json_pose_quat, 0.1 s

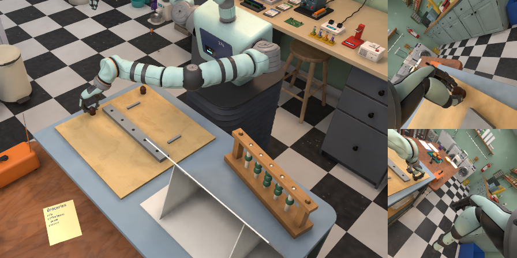R 411 -376 292, 0 0 -100, 100 0 0, 81, tips 13 -10 103, 18 89 104, 3 90 105. L 660 -129 36, 0 0 -100, -93 37 0, 19, tips 13 -23 104, 18 -56 105, 3 -54 105. Base. Camera 1132 942 993, -50 -53 -69, -75 66 4
{"right": {"position": [0.411, -0.376, 0.292], "rotation": [0.001, -0.707, -0.707, 0.000], "gripper": 0.081, "thumb": [0.013, -0.010, 0.103], "index": [0.018, 0.089, 0.104], "middle": [0.003, 0.090, 0.105]}, "left": {"position": [0.660, -0.129, 0.036], "rotation": [0.001, -0.563, 0.827, 0.001], "gripper": 0.019, "thumb": [0.013, -0.023, 0.104], "index": [0.018, -0.056, 0.105], "middle": [0.003, -0.054, 0.105]}, "base": [0.000, 0.000, 0.000]}

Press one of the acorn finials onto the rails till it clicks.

{"right": {"position": [0.411, -0.377, 0.292], "rotation": [0.001, -0.707, -0.707, 0.001]}, "left": {"position": [0.661, -0.129, 0.048], "gripper": 0.004, "thumb": [0.013, -0.027, 0.103], "index": [0.018, -0.053, 0.104], "middle": [0.003, -0.052, 0.104]}}
